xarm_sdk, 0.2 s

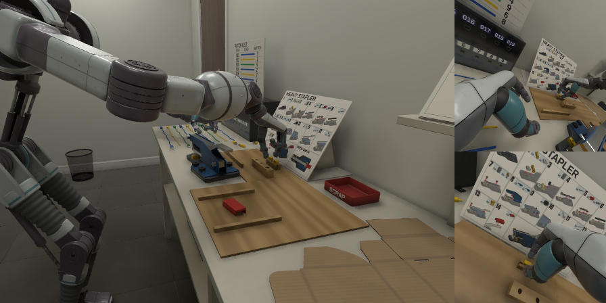R 850 -135 54, 0 1 -100, 99 17 0, 9, tips 21 37 153, 23 79 155, 9 55 93. L 626 165 83, 15 -88 -44, -98 -17 0, 34, tips 21 -20 153, 21 -95 154, 9 -55 93. Camera 534 -1143 385, 14 95 -30, 99 -14 0
right.set_servo_cartesian([850.3, -134.8, 54.5, -179.9, -0.4, 99.7])
right.set_gripper_position(65)
right.move_thumb(21.4, 37.1, 153.2)
right.move_index(23.2, 78.7, 155.1)
right.move_middle(8.9, 54.5, 92.7)
left.set_servo_cartesian([626.4, 165.4, 83.2, 179.7, -63.6, -79.7])
left.set_gripper_position(245)
left.move_thumb(21.1, -20.3, 153.3)
left.move_index(21.4, -95.4, 154.5)
left.move_middle(8.6, -54.6, 93.1)

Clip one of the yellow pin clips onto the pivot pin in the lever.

right.set_servo_cartesian([849.2, -135.7, 49.5, -179.9, -0.3, 99.7])
right.set_gripper_position(67)
right.move_thumb(21.3, 37.0, 153.2)
right.move_index(23.0, 78.4, 154.7)
right.move_middle(8.9, 54.6, 92.2)
left.set_servo_cartesian([626.5, 165.3, 83.2, 179.7, -63.6, -79.7])
left.set_gripper_position(247)
left.move_thumb(21.2, -20.0, 153.3)
left.move_index(20.8, -95.8, 154.4)
left.move_middle(8.6, -54.5, 93.1)
